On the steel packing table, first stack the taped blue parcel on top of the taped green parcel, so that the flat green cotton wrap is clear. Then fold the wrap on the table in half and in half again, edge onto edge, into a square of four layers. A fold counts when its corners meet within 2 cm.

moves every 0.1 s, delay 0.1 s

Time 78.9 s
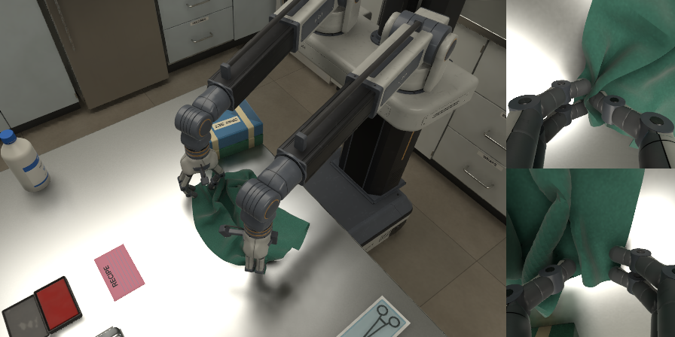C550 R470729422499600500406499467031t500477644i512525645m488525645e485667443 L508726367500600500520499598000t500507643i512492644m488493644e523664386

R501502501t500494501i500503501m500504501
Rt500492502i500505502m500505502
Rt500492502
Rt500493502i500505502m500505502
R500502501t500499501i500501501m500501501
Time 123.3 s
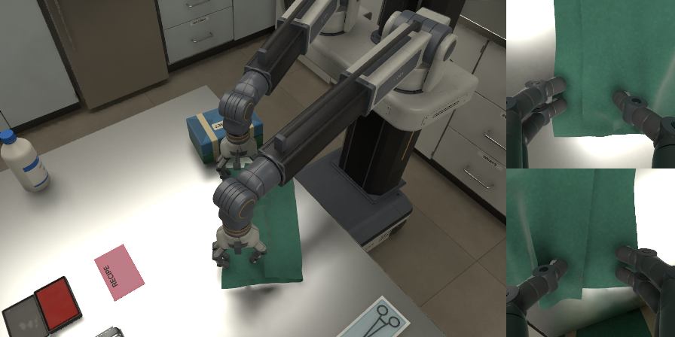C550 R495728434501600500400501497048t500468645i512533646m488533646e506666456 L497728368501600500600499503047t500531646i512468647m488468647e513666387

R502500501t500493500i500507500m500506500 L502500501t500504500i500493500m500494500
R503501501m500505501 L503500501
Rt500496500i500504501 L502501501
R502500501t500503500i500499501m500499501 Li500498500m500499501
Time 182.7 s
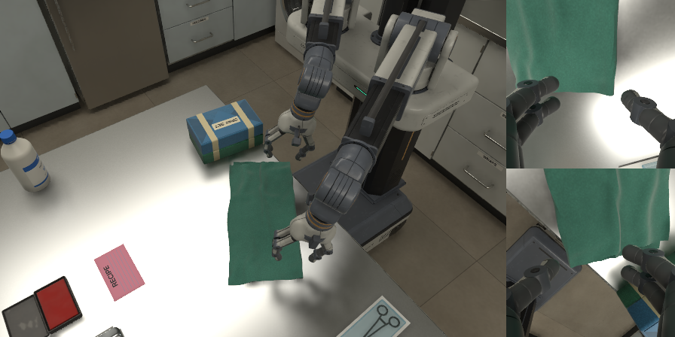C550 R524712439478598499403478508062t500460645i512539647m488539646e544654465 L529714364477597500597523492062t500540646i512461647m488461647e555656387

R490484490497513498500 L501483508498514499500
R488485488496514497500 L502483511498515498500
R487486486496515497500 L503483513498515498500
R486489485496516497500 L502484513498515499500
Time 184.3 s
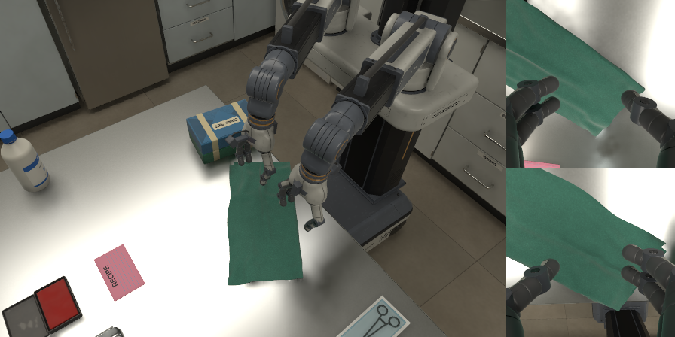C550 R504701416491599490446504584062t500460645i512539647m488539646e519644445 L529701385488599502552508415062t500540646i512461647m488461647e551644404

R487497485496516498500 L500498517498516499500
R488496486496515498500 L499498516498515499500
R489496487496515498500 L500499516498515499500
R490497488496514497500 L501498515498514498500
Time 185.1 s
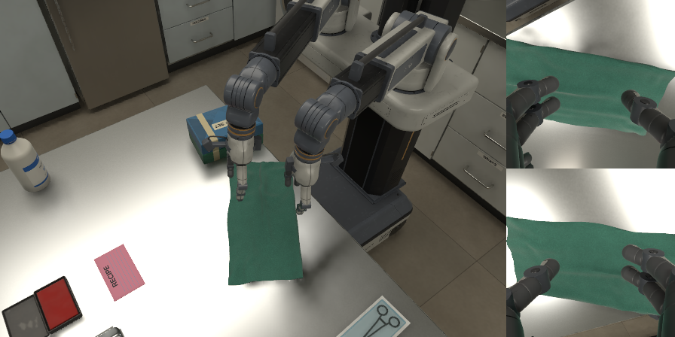C550 R495700404493598483485516598062t500460645i512539647m488539646e510643438 L529701397492600501514502401062t500540646i512461647m488461647e550644415

R494499492497508499500 L500498510498508499500
R497499496 L501498505499505500500
R499499500499501500500 L501498502500502500500
hold
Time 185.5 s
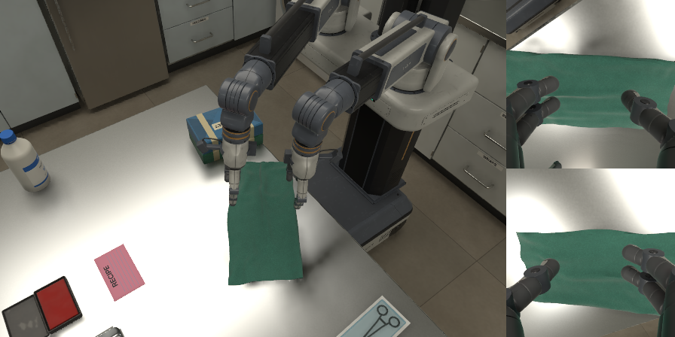C550 R492700401492598481495519598062t500460645i512539647m488539646e507643435 L529701400493600500504500400062t500540646i512461647m488461647e549644419

hold
R500501499 L500502503
R499504497499500501500 L499505504
R498507495498500501500 L497509505
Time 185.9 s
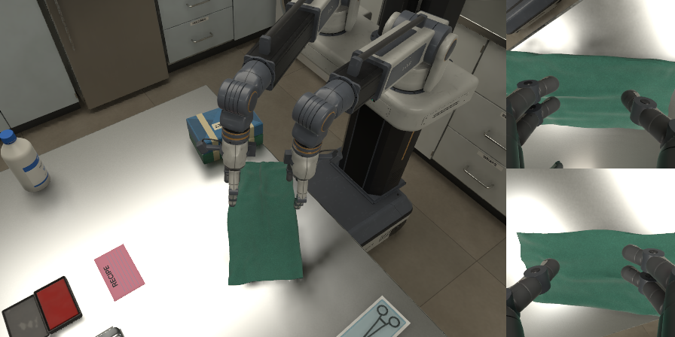C550 R492701401493598480495519598062t500460645i512539647m488539646e507644435 L529702400493600500504500400062t500540646i512461647m488461647e549644419

R498508494497501501500 L497511505
R497510493497501501500 L497513506
R496511493497500501500 L496513506
R496513493497500501500 L495514507
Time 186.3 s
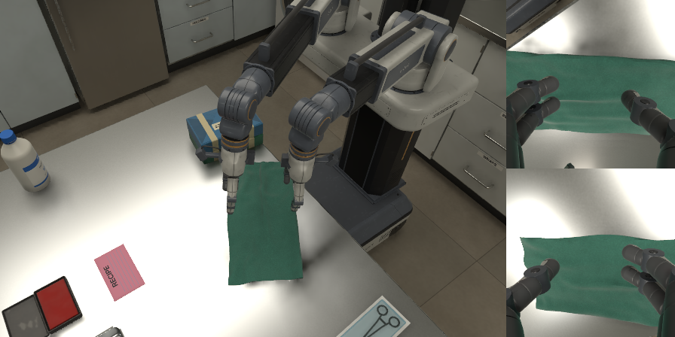C550 R491705398491597477495522597062t500460645i512539647m488539646e507648434 L527707402493600500504500400062t500540646i512461647m488461647e549648421

R497514493496500501500 L495515507
R497515492496500502500 L495515507
R496516493497500502500 L495516507
R496516494498500501500 L496515508499500500500
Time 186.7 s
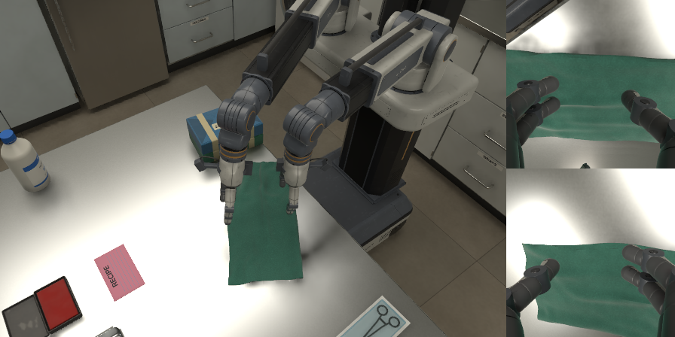C550 R489712394489596473494527596062t500460645i512539647m488539646e506653434 L525713404493600500504500400062t500540646i512461647m488461647e547653423

R497514495498500501500 L497515508
R497513495498500501500 L496515507
R497513496 L495515506
R497512497499500500500 L496513506
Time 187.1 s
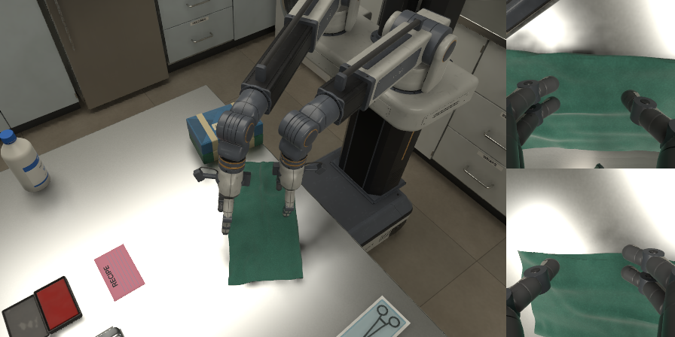C550 R488718391488595470494529596062t500460645i512539647m488539646e505660432 L523720407493600499504499400062t500540646i512461647m488461647e546659425

R498511498 L497511506
R498509498 L497510505500499499500
R499507498 L497508503
L498504502500500500500
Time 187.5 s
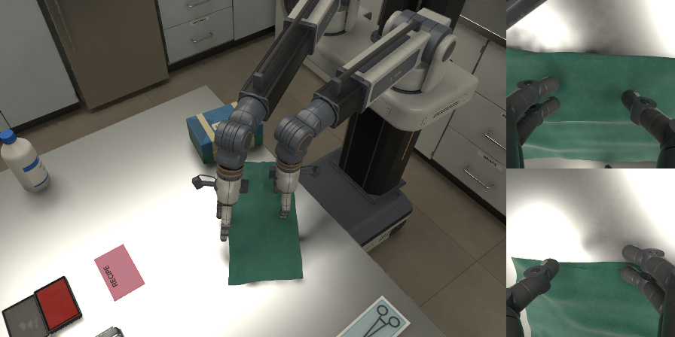C550 R486723390488595470494529595062t500460645i512539647m488539646e504664431 L522725408494600499505499400062t500540646i512461647m488461647e544663427

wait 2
R500499501 L501498501
R500499501
R499499501 L501499501
R499499501 L500501501
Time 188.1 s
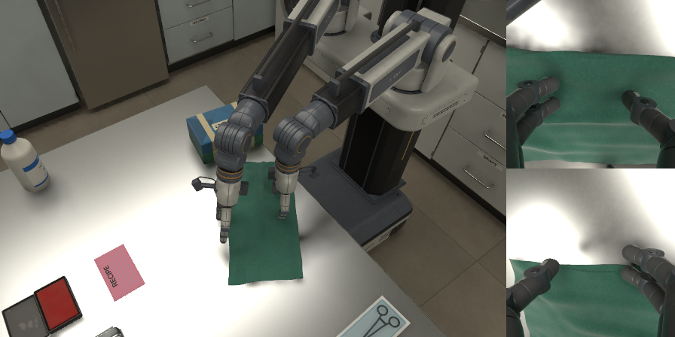C550 R486724390488595470494530595062t500460645i512539647m488539646e504665431 L521726409494600499504500400062t500540646i512461647m488461647e543664427

R498500501
hold
L501499501
hold
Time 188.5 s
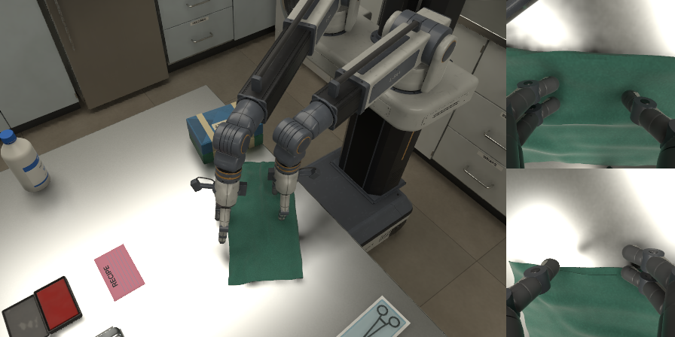C550 R486724390488595470494530595062t500460645i512539647m488539646e503666431 L521727409494600499504500400062t500540646i512461647m488461647e543665427

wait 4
R500499501 L500499501
R500500500 L500500501
R500501500 L500501501
R501501500
L501500501
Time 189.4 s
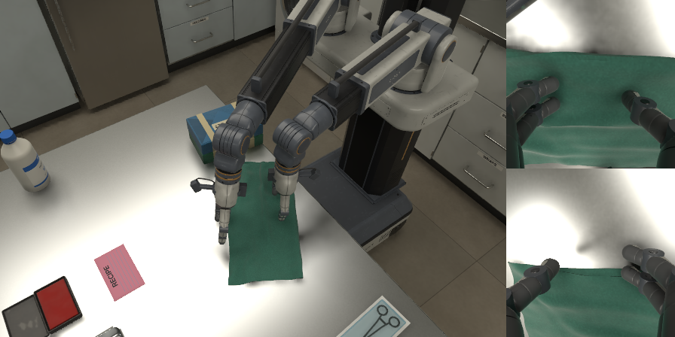C550 R486725389488595470494529595062t500460645i512539647m488539646e503666430 L521728409494600499504500400062t500540646i512461647m488461647e543665427

R500500500 L501500501
R500501500 L500501501
hold
R500501501
hold
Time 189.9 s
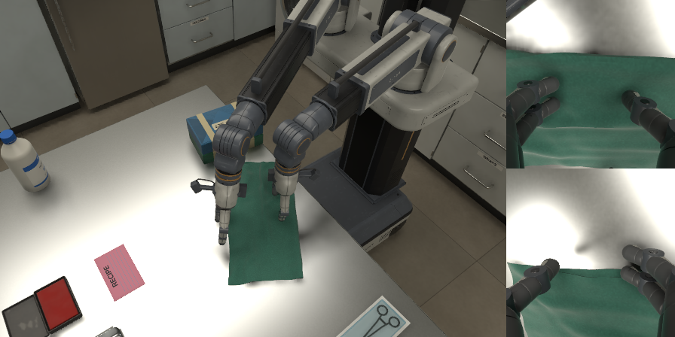C550 R486725389488595470494529595061t500460645i512539647m488538646e503667430 L521728409494600500504500400061t500540646i512461647m488461647e543666427

Rm500502501
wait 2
Rm500503501 L501500500
L501501501
L502501501i500499500
L503500501
Rm500504501 L504500501499501500500
L504500502
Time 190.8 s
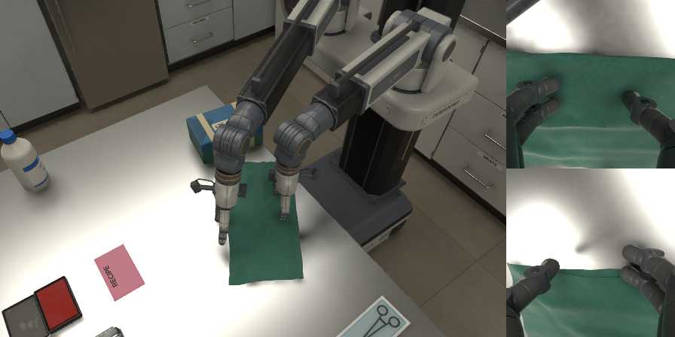C550 R486725389488595470494529595061t500460645i512539647m488538646e503666430 L522728409494600500504500400062t500540646i512461646m488461647e544666427

L503501502
Rm500504501 L503501502500501500500
L503500501
L503500501
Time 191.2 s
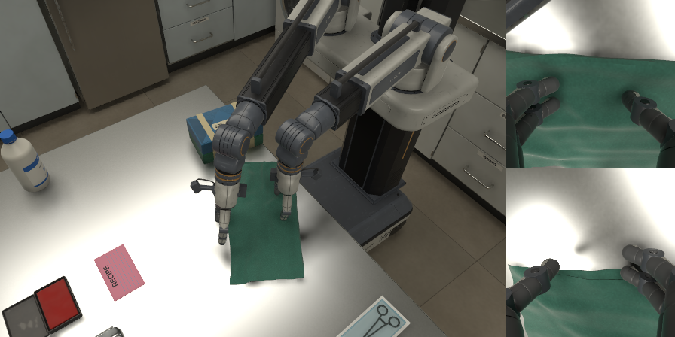C550 R486725389488595470494529595062t500460645i512539647m488538646e503666430 L523728409494600500503500400061t500540646i512461646m488461647e545666428

Rm500505501 L503501501i500498501
R500500501
hold
hold
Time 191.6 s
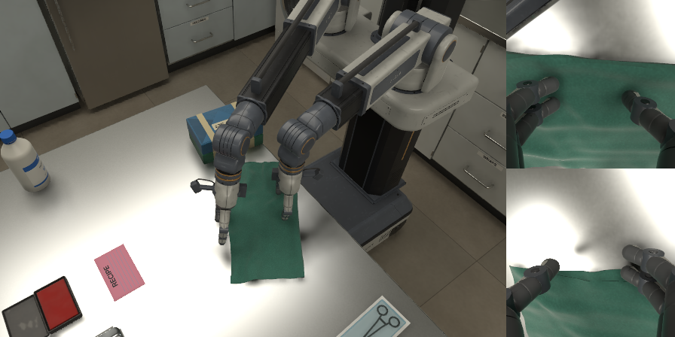C550 R486725389488595470494529595062t500460645i512539647m488539647e503666430 L523728410494600500503500400062t500540646i512461646m488461647e545666428

Lt500501500
hold
R500501501
Li500498502
L501500501
L502500501
L503501501
L504501502
L504501502499501500500i500498500
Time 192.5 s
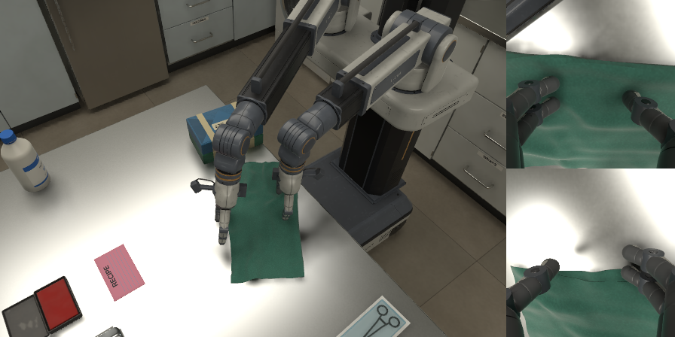C550 R486725389488595470494529595062t500460645i512539647m488539647e503666430 L524728410494600500503500400062t500540646i512461647m488461647e546666428

L504500502
R500500501m500505500 L504501502
L504500502
R500501501
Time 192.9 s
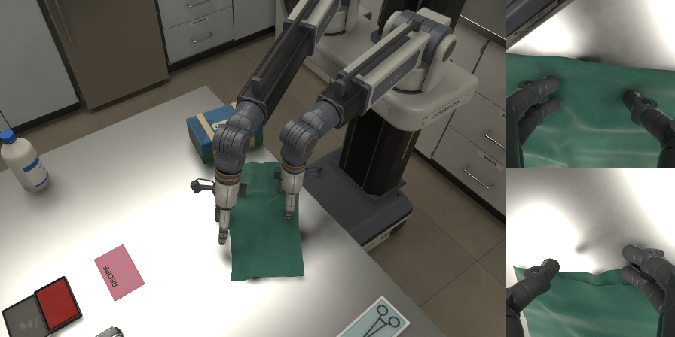C550 R486725389488595470494529595062t500460645i512539647m488539647e503666430 L525728410494600500502500400062t500540646i512461647m488461647e547666428

L503500501i500497500
L502501501
R500500501m500503501
Li500498500
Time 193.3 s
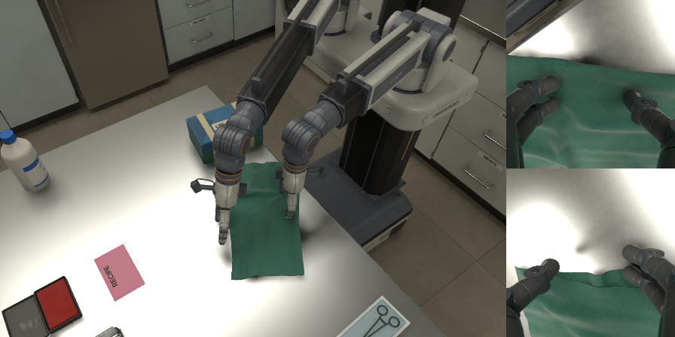C550 R486725389488595470494529595063t500460645i512539647m488540646e503666430 L526728410494600500502500400063t500540646i512461647m488461647e548666429

L501500501
Rm500502501
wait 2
Rm500501500 L501498501
L501496501i500499500
L500494501
L500493501i500501500
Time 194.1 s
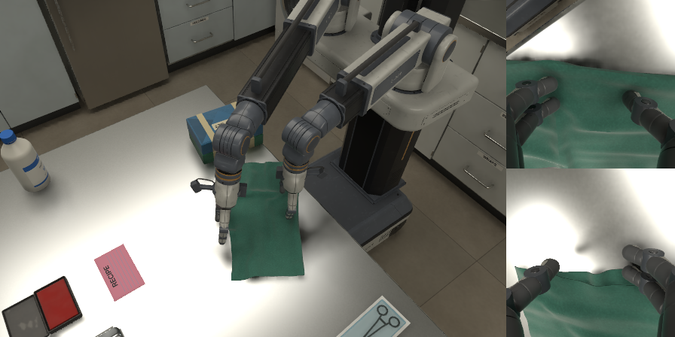C550 R486725389488595470494529595062t500460645i512539647m488540647e503666430 L526728410494600500502500400063t500540646i512460647m488461647e548665429

R500496501 L500492501
R500492501m500501500 L501492501
R501488501500500500500 L501491499i500501500
R502487502m500499500 L501491498500500501500
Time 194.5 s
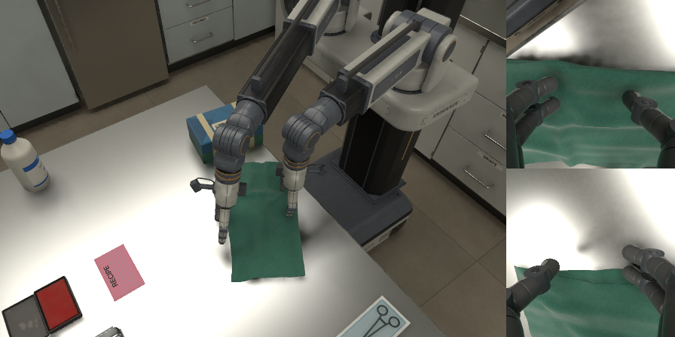C550 R485724389488595470494529595063t500460645i512539647m488541647e503665430 L526725411494600499502500400063t500540646i512460647m488461647e548663429

R504486504502500499500 L501491496
R506486508504500498500 L501492495500500501500
R509488512505500498500m500499500 L501492494500500501500
R513490514506500498500 L502492494500500502500
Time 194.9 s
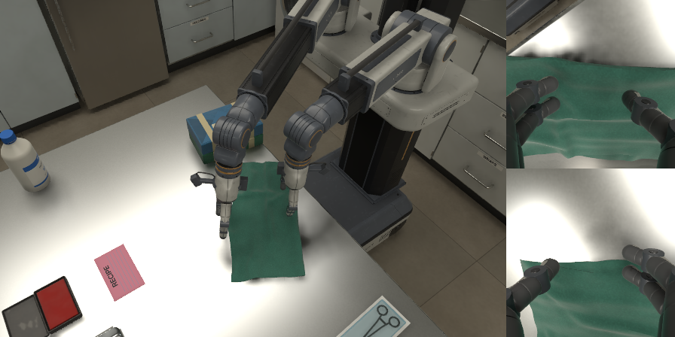C550 R487719391490596473495527596063t500460645i512539647m488540647e504661430 L526722409493600500502500400063t500540646i512461647m488461647e548661428

R515492514506500498500 L502493494
R515495513506500497500 L502493494499499502500
R514498513506500497500 L500493494
R514499512506500497500 L500492495
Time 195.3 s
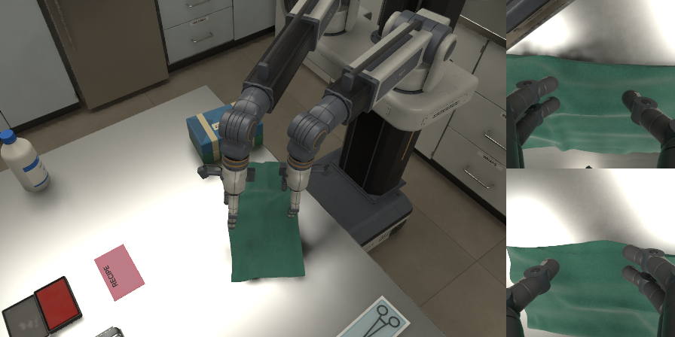C550 R492716396492598481495519598062t500460645i512539647m488540647e507657431 L527720406491600499502500400063t500540646i512461647m488461647e550659425

R513499511506500498500 L499493496500500501500
R511499510506500498500 L500494497500500502500
R509498509505500498500 L500494498
R507498507504500498500 L500495499500499501500
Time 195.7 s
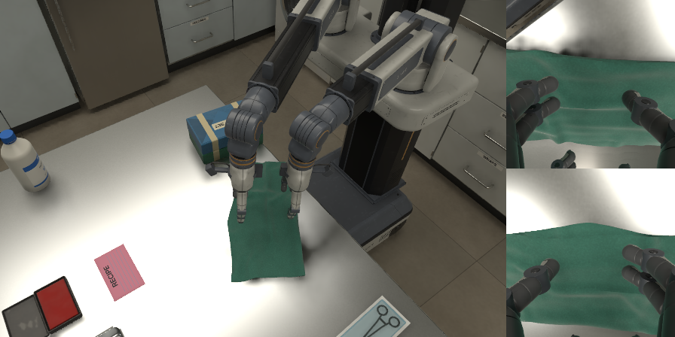C550 R497717401496599489496511599062t500460645i512539647m488540647e510657430 L526717404489599499503499400063t500540646i512461647m488461647e550657424

R505498505 L500496500
R502498502501500499500 L500498500
hold
hold
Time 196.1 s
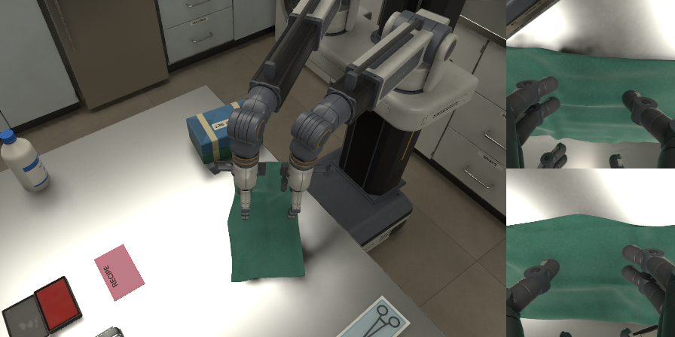C550 R499716403498600493496507600062t500460645i512539647m488540647e510656430 L526716403488599499504500400063t500540646i512461647m488461647e551656423

hold
R501501502501500500500 L501502501
R501504502502500501500 L501505502
R501508502502501501500 L500508502500501499500
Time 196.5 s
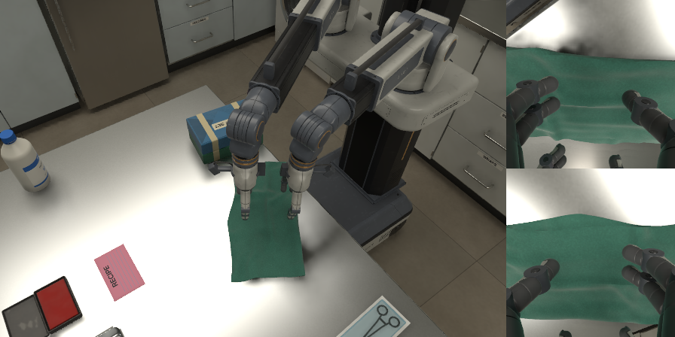C550 R499717403498600494496506600062t500460645i512539647m488540647e510656430 L526717403488599499504500400063t500540646i512461647m488461647e551657423

R501510503502501501500 L499509503
R500511503503501501500 L499510503501501498500
R500511503503500501500 L499510503
R501510502503500500500 L499510502501500499500
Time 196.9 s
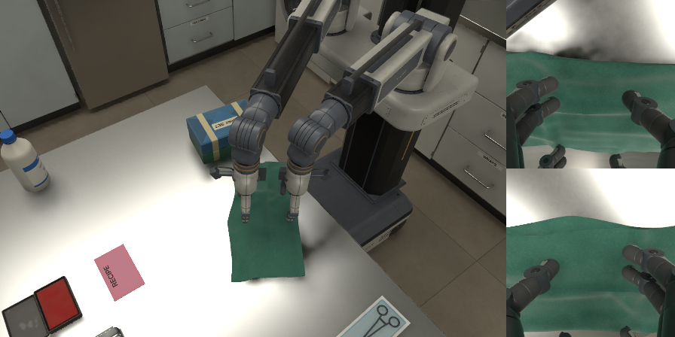C550 R499721404496600498497502600062t500460645i512539647m488540647e511660428 L526721404490600500502500400063t500540646i512461647m488461647e550660423

R501509502503501500500 L499510502501500499500
R501508502 L499508501
R501506503502500501500 L499506501500501499500
R500503503501500501500 L500503501
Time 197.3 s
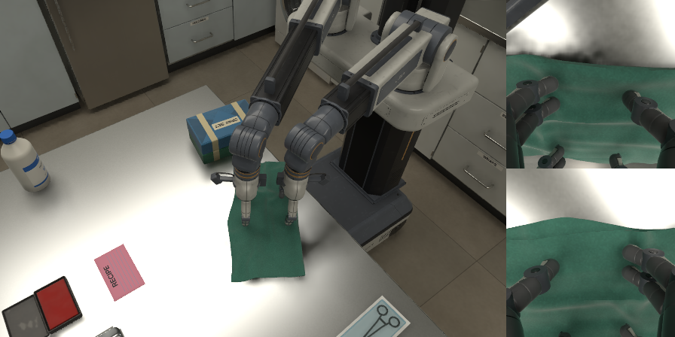C550 R499726404496600501498499600062t500460645i512539647m488540647e511664427 L525725404491600501502501400063t500540646i512461647m488461647e548664422

hold
R500499501 L501499501
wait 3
R501500501 L501500502
R501502501 L501502502
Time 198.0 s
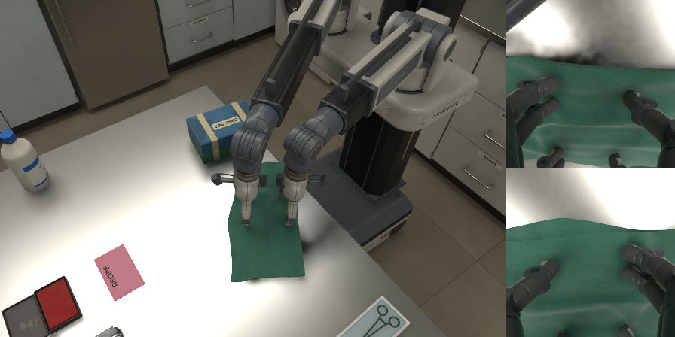C550 R499726404495600502498498600062t500460645i512539647m488540647e511665426 L525726404492600501502501400063t500540646i512461647m488461647e548664422

hold
L500500501
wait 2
R500499501 L500499501
R500501501 L500500501
